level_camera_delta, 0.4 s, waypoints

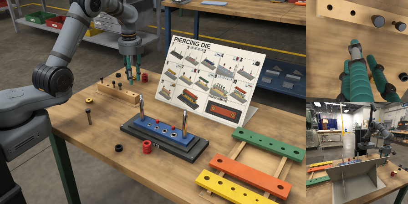R -117 611 1192, 1 100 0, -95 1 -32, 38. Base. Camera 686, -2 53 85, 100 3 0

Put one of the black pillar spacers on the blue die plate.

R429500633501500500500 B500500500
